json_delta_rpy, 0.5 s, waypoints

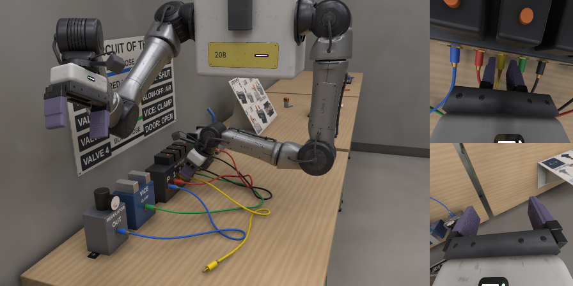R 636 -133 392, 44 20 -87, 90 -9 43, 94. L 73 -198 69, 1 -57 -82, -100 -1 0, 24. Base. Camera 1179 352 585, -88 -36 -32, -37 93 -2

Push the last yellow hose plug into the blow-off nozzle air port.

{"right": {"position": {"x": 0.0, "y": 0.0, "z": 0.2}}, "left": {"position": {"x": 53.0, "y": 59.4, "z": 40.2}, "rotation": {"roll": -0.1, "pitch": 0.0, "yaw": 10.8}}, "base": {"forward": -0.2, "left": 0.0, "turn_left": 0.0}}
